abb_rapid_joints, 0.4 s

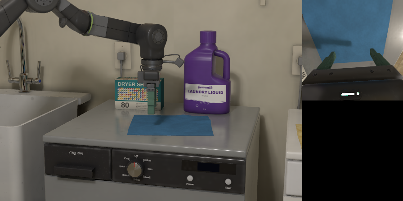R joints -50 65 37 0 78 38, 565 507 911, 0 0 -100, 22 -98 0, 100. Torso joints 456. Camera 984 -994 1248, -27 94 -20, 96 27 0
MoveAbsJ [-50.2,65.3,36.9,0.1,77.8,37.8], vmax, fine, tool0;
g_MoveTo 100.0;
Set_torso [455.9];

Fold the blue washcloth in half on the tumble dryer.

MoveAbsJ [-50.4,65.6,36.5,0.2,77.7,37.9], vmax, fine, tool0;
